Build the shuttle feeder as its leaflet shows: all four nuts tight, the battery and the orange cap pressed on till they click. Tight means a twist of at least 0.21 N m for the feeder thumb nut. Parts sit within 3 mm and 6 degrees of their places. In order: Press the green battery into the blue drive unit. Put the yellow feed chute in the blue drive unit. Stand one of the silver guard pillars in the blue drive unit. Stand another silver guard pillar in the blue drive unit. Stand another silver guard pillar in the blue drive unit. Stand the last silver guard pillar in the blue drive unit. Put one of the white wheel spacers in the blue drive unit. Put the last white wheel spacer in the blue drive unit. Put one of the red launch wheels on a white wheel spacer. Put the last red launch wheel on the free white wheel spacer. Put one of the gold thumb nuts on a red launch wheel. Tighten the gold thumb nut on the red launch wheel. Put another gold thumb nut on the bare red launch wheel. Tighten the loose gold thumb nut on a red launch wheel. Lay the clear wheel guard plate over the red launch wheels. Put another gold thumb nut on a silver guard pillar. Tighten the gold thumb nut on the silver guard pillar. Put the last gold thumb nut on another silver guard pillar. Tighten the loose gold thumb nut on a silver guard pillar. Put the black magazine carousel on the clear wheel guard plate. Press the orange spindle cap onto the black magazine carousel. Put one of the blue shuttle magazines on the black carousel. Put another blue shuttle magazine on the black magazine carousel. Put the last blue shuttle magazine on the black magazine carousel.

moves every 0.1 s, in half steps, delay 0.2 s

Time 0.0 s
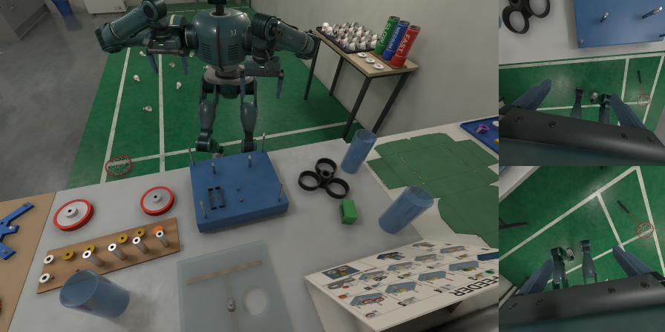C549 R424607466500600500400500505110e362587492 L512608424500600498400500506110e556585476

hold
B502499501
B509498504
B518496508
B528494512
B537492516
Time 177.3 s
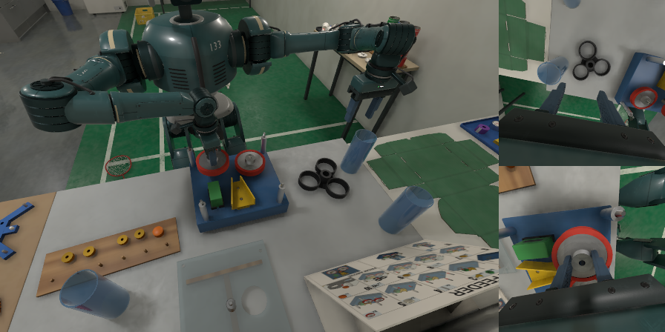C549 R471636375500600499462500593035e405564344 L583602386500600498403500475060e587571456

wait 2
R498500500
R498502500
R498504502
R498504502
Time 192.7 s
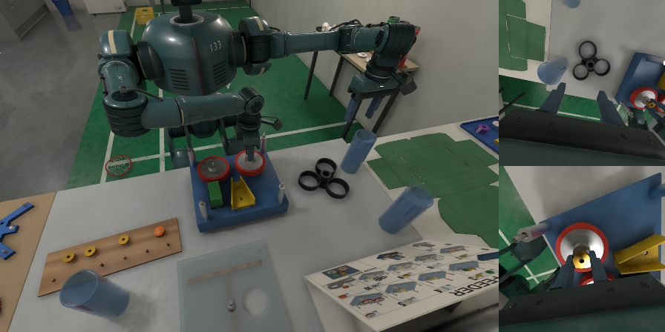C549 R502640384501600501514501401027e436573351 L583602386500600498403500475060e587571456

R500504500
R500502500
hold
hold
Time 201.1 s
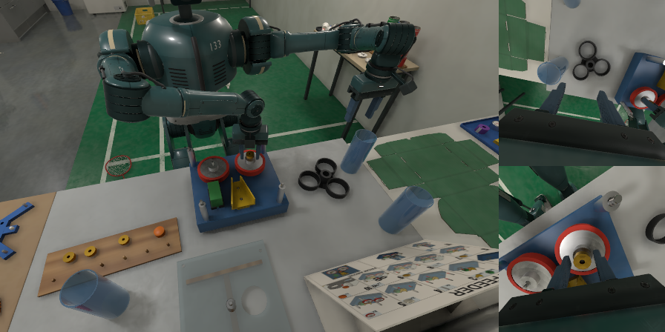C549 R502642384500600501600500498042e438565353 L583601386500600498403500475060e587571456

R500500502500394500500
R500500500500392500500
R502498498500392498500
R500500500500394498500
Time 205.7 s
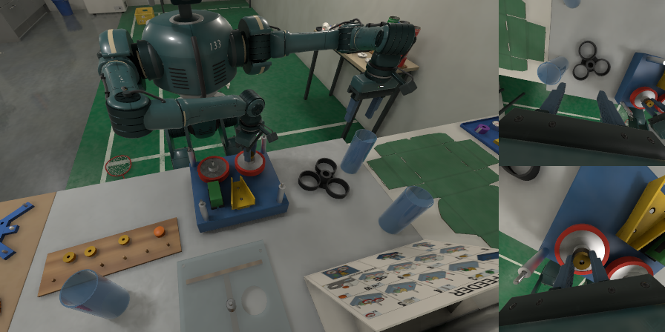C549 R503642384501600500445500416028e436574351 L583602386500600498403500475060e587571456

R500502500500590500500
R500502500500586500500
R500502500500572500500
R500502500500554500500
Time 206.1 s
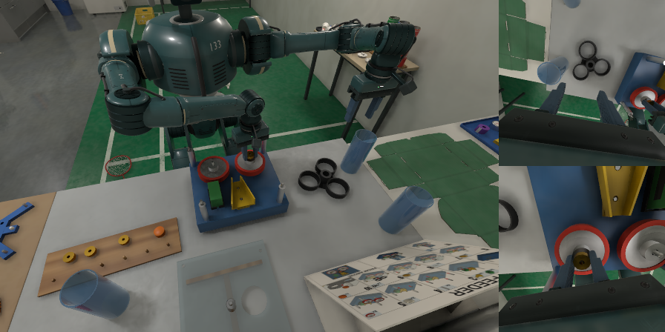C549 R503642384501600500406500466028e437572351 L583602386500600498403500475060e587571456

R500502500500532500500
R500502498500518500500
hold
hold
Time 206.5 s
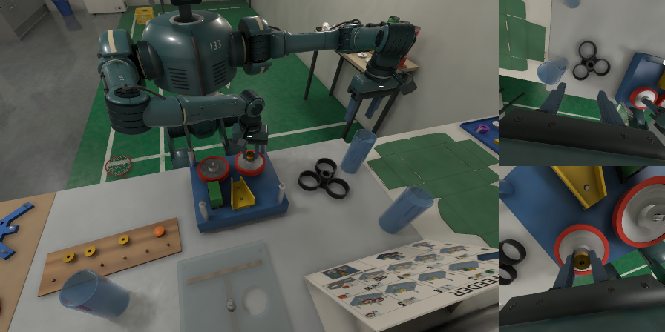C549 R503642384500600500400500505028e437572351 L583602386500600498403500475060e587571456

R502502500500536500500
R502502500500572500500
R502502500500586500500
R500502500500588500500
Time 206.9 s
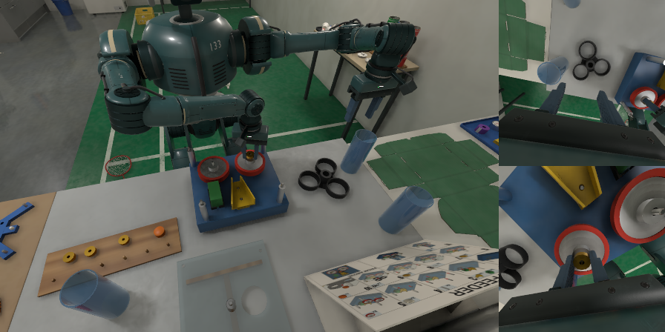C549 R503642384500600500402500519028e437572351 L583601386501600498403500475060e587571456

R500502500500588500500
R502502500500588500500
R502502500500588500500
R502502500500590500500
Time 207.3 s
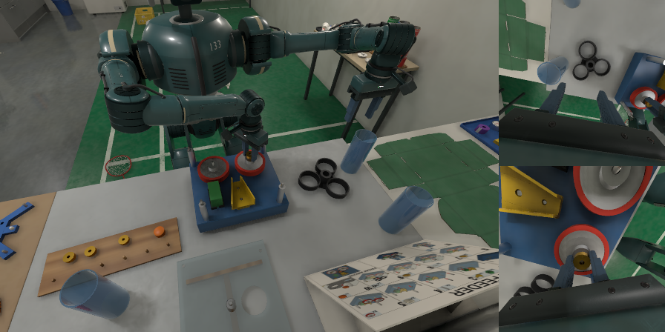C549 R503642384500600500432500574028e437571352 L583602386500600498403500475060e587571456

R502502498500590500500e504488504
R502502498500586500500
R500502498500572500500
R500502498500556500500
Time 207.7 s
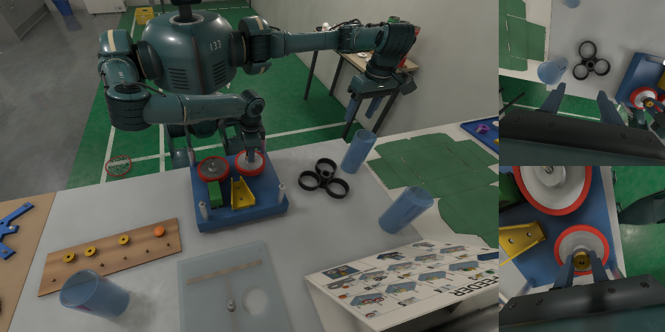C549 R503642384499600500490500600028e437569352 L583602386501600498403500475060e587571456

R500502498500536500500
R500502498498520500500
hold
R500502500500502500500
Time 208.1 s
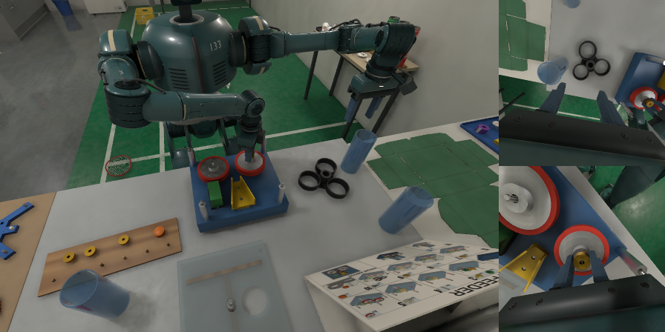C549 R502642384499600500529500596028e437568352 L583602386500600498403500475060e587571456

hold
hold
R500502500500532500504
R500502500500564500500
R500502500500578500500
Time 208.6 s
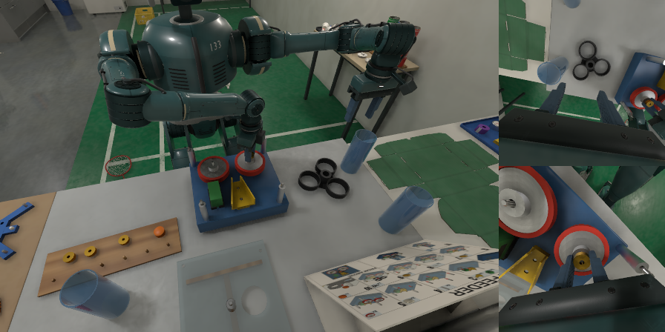C549 R502642384500600500535500594028e437568352 L583602386500600498403500475060e587571456

R500502500500580500500
R500502500500582500500
R500502500500580500500
R500502500500580500500
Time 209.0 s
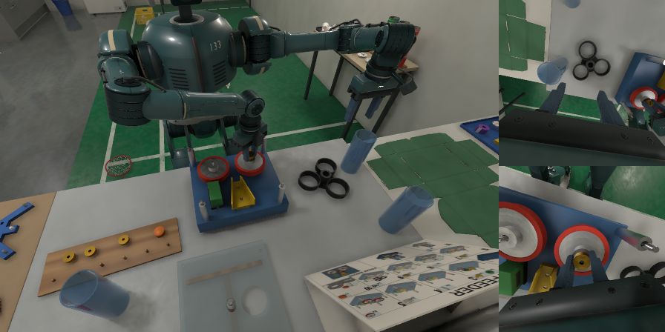C549 R502642384500600500577500564027e438567353 L583602386500600498403500475060e587571456

R500502500500582500500
R498502500500582500500
R498502500500580500500
R498502500500580500500
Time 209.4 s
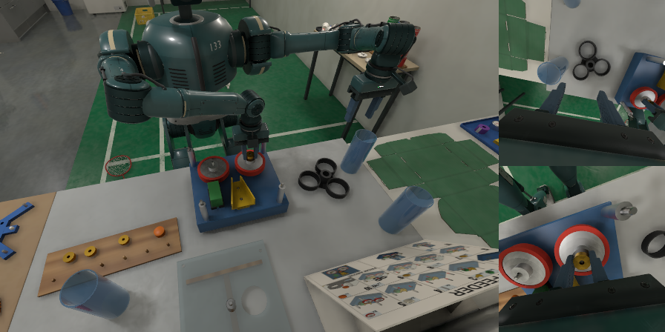C549 R502642384500600500599500511027e438565353 L583602386500600498403500475060e587571456

R500502500500578500500
R500502500500566500500
R500502500500552500500
R500502500500532500500
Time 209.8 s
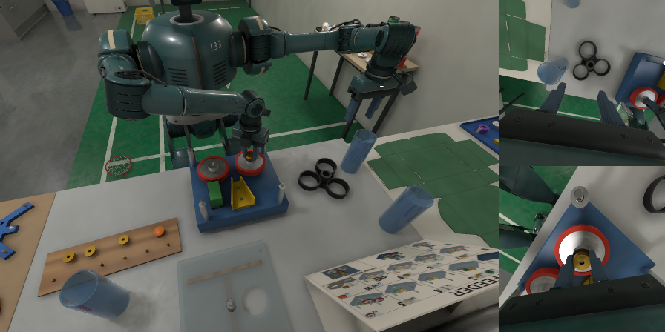C549 R503642384500600500589500455027e438564354 L583602386500600498403500475060e587571456

R500502500500516500500
R500502500500508500500
hold
hold
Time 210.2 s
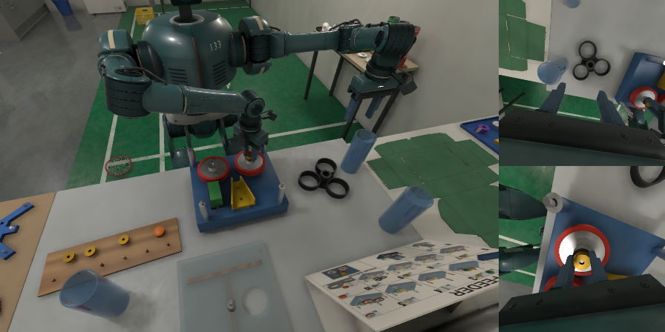C549 R503642384500600500574500433027e439563354 L583602386500600498403500475060e587571456

R500502500500498500490
R500502500500500500500
R500502500500504500500
R500502498500510500500
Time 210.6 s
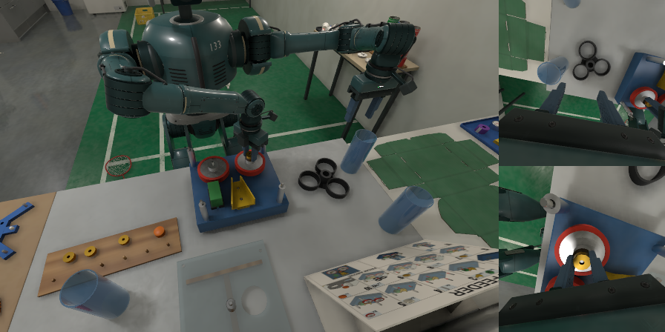C549 R503642384500600500573500432027e439563354 L583602386500600498403500475060e587571456

R500502498500514500500
R500502498500514500500
R500502498500508500500
hold
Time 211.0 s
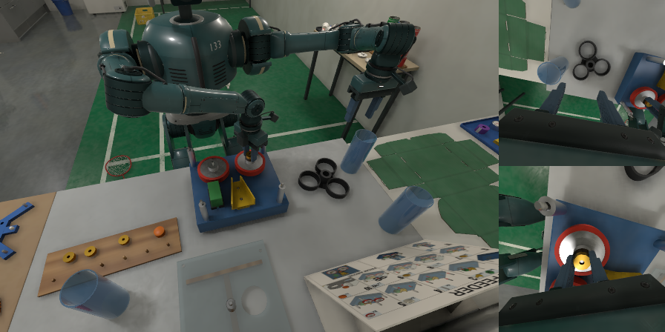C549 R503642384500600500567500426027e439562354 L583602386500600498403500475060e587571456

hold
R500502498500500500515
hold
hold
hold
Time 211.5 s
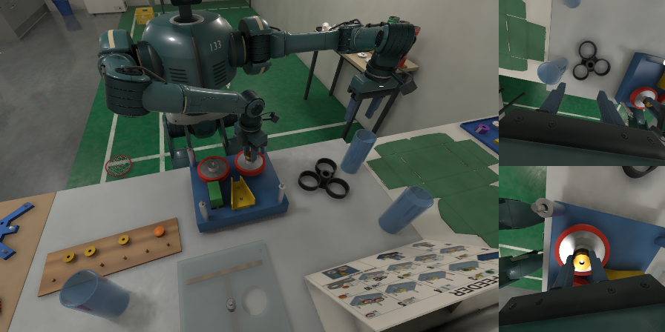C549 R503642384500600500565500424027e439562354 L583602386500600498403500475060e587571456

R500500500500476500500
R500500500500434500500
R500500502500402500500
R500500502500392500500
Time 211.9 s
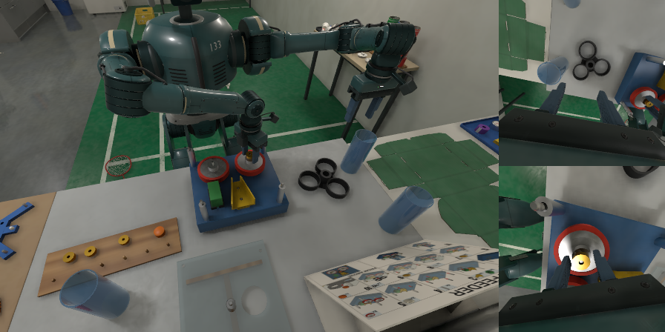C549 R503642384500600500570500428042e439563354 L583602386500600498403500475060e587571456

R500500500500392500500
R500500500500392500500e500506498
R500500500500392500500
R500500500500392500500
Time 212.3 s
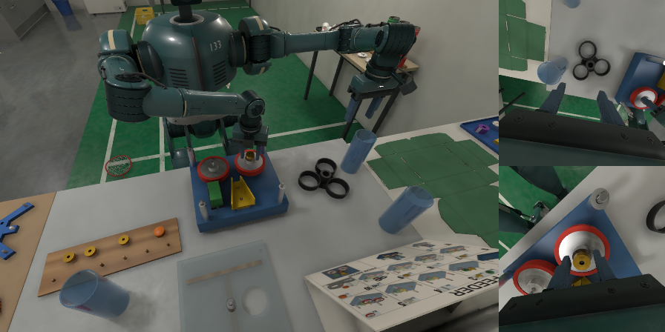C549 R502642384500600500599500484042e438566353 L583602386500600498403500475060e587571456

R500500500500392500500
R502498500500392500500
R500498500500392500500
R500498500500390500500
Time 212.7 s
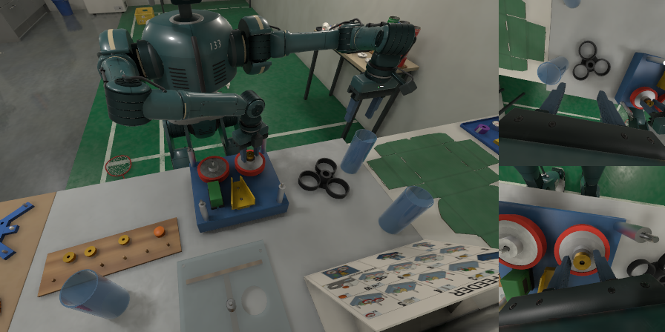C549 R502642384499600500575500566042e438567352 L583602386500600498403500475060e587571456

R502500500500392500500
R502500500500392500500
R500500500500392500500
R498500500500390500500
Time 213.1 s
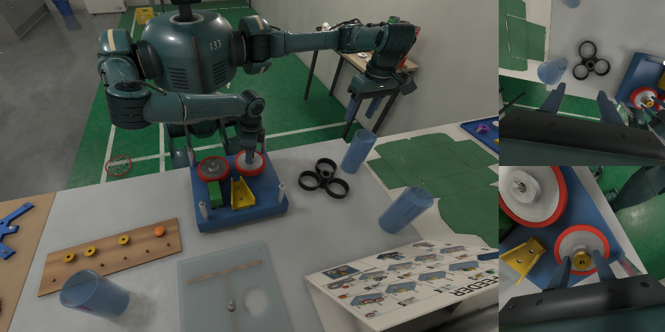C549 R503642384499600500516500599042e438569352 L583602386500600498403500475060e587571456

R500500500500390500500
R500500500500392500500
R500500500500392500500
R500500500500392500500
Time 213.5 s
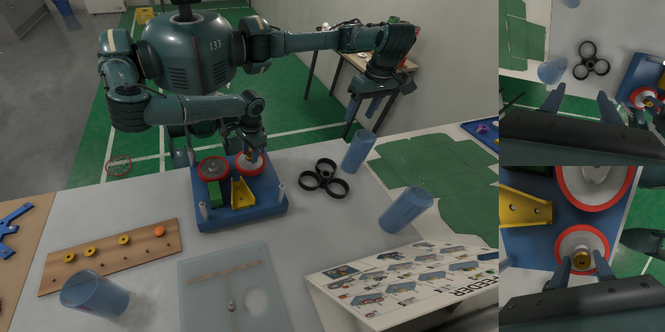C549 R503642384500600499441500581042e437571352 L583602386500600498403500475060e587571456

R500500500500392500500
R500500500500392500500
R500500500500392500500
R500500500500392500500
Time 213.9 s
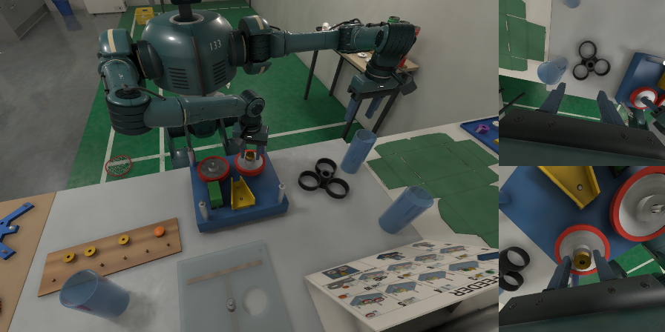C549 R503642384500600499400500506042e437572351 L583602386500600498403500475060e587571456

R500500500500392500500
R500500498500390500500
R500500500500392500500
R500500500500392502500
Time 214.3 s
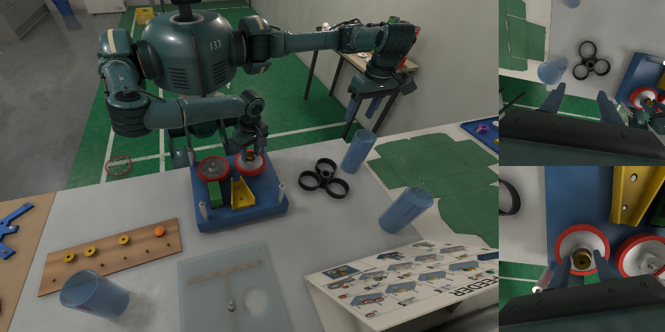C549 R503642384501600500425501434042e436574351 L583602386500600498403500475060e587571456

R500500502500404502500
R500502500500424500500
R500502500500448500500
R498500498500470500500
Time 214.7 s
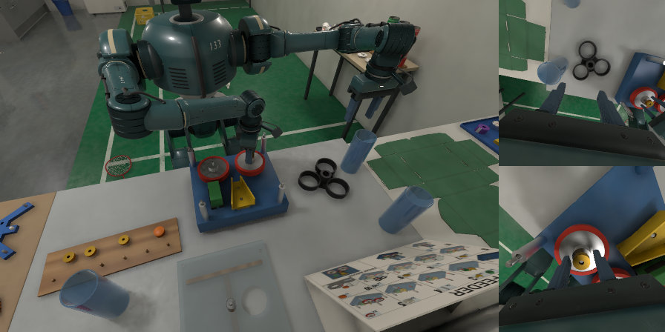C549 R503642384500600500491500400042e437574351 L583602386500600498403500475060e587571456

R500500500500486500500
R500500500
hold
hold
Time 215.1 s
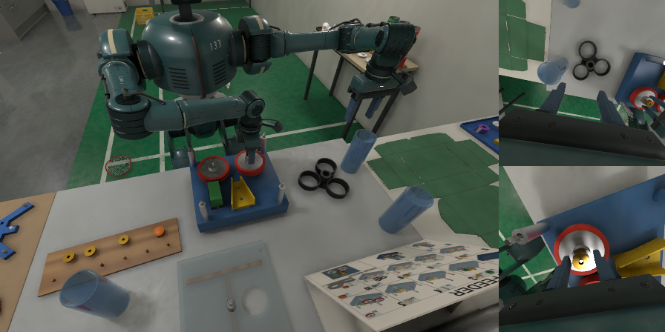C549 R503642384500600501518501402042e436575351 L583602386500600498403500475060e587571456

R500500500500500500493
hold
R500500500500500500493
hold
R500500498500500500493
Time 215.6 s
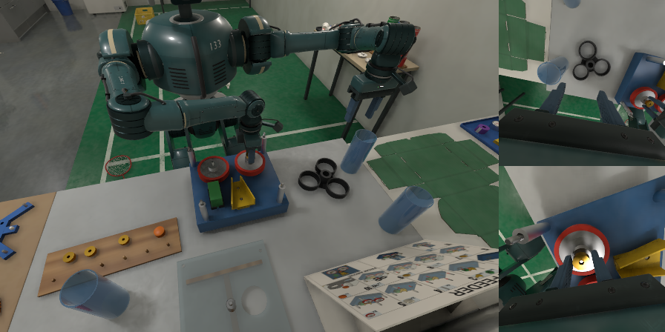C549 R503642384500600501518500402035e436575351 L583602386500600498403500475060e587571456

hold
R500500498500500500493
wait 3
R500500498500534500500
R500500498500566500500e498490500
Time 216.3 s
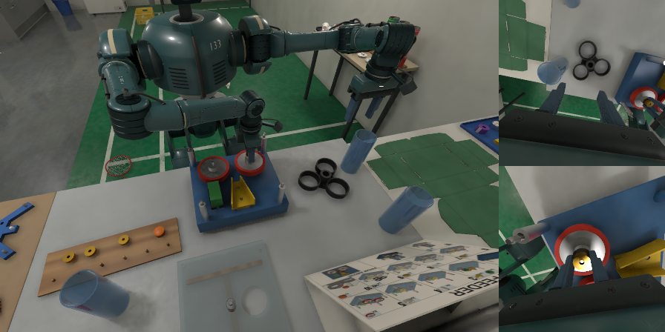C549 R503642384500600501518501402029e436575351 L583602386500600498403500475060e587571456

R500500500500582500500
R500500500500584500500
R500500500500584500500
R500500500500582500500
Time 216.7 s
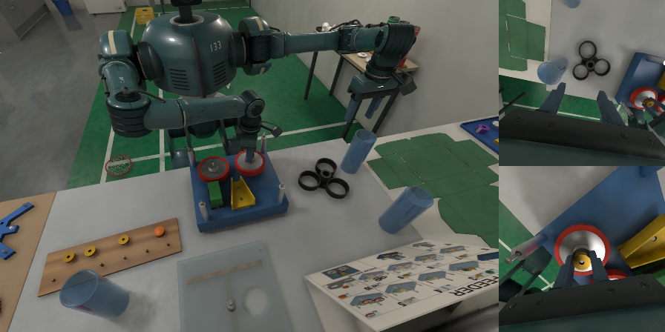C549 R503642384500600501481501402029e436574351 L583602386500600498403500475060e587571456

R500500500500582500500
R500500500500582500500
R500500500500582500500
R500500500500582500500
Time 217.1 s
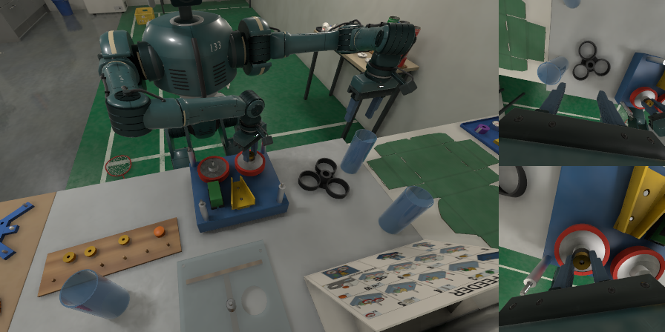C549 R503642384501600500429501430029e436573351 L583601386500600498403500475060e587571456

R500500498500582500500
R500500498500582500500
R500500498500584500500
R500500498500580500500
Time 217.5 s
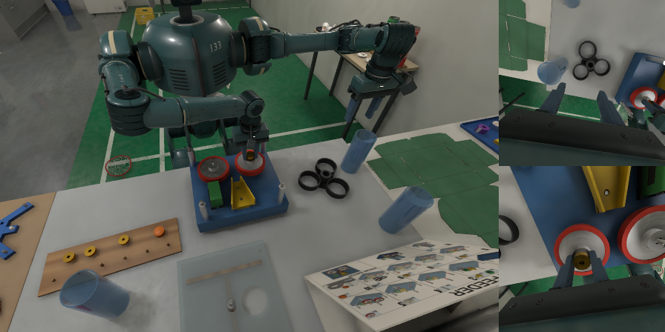C549 R503642384501600500402501482029e437572351 L583602386500600498403500475060e587571456

R500500498500570500500
R500500498500556500500
R500500498500538500500
R500500500500524500500
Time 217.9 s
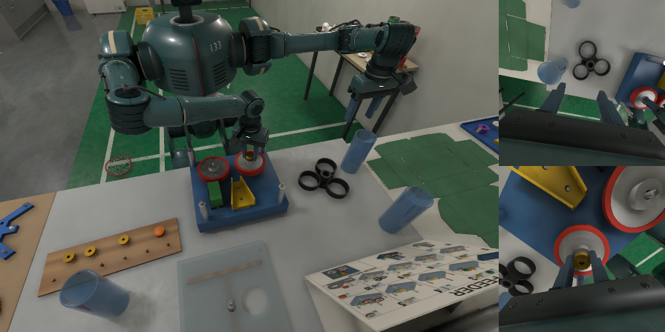C549 R503642384500600500407500537029e437572351 L583602386500600498403500475060e587571456

R500500498500512500500
R500500498500506500500
hold
hold
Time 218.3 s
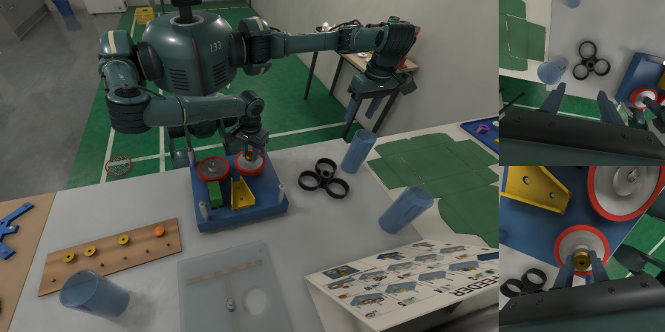C549 R503642384500600499416501555029e437572351 L583602386500600498403500475060e587571456

R500500498500530500500
R500500500500560500500
R500500500500574500500
R500500500500574500500
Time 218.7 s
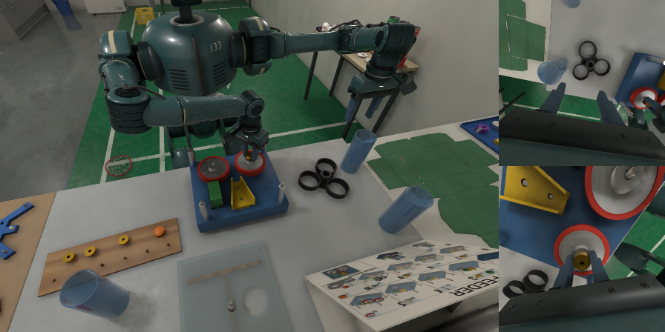C549 R503642384500600500418500558029e437572351 L583602386500600498403500475060e587571456

R500500500500574500500
R500500500500574500500
R500500500500574500500
R500500498500574500500e502488502
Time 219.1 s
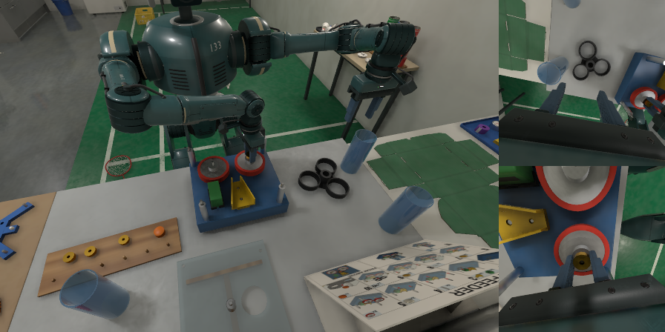C549 R503642384500600499464500593029e437571352 L583602386500600498403500475060e587571456

R500500498500574500500
R500500498500574500500
R500500500500574500500
R500500500500572500500
